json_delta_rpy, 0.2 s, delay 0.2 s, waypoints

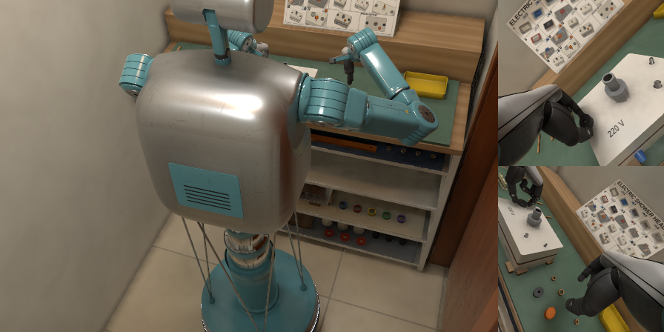R 499 -216 979, 0 0 -100, 94 34 0, 25, tips 15 19 124, 16 75 126, 6 44 74. L 535 97 931, 0 -1 -100, -100 9 0, 11, tips 15 -30 124, 15 -67 125, 6 -45 63. Base. Camera -765 -413 1984, 60 29 -74, 32 -94 -10

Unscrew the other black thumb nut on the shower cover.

{"right": {"position": {"x": 0.2, "y": 0.2, "z": -0.8}, "rotation": {"roll": 0.0, "pitch": 0.1, "yaw": -0.3}, "thumb": {"thumb_x": 0.4, "thumb_y": -0.5, "thumb_z": 0.0}, "index": {"index_x": 0.0, "index_y": -0.1, "index_z": 0.0}, "middle": {"middle_x": -0.3, "middle_y": 0.3, "middle_z": -0.2}}, "left": {"position": {"x": 0.0, "y": 0.0, "z": -0.9}, "rotation": {"roll": 0.3, "pitch": 0.0, "yaw": 13.0}, "grip": 0.00, "thumb": {"thumb_x": 2.0, "thumb_y": -4.0, "thumb_z": -1.0}, "index": {"index_x": 0.0, "index_y": 2.0, "index_z": -1.0}, "middle": {"middle_x": 0.0, "middle_y": 1.2, "middle_z": 3.3}}}
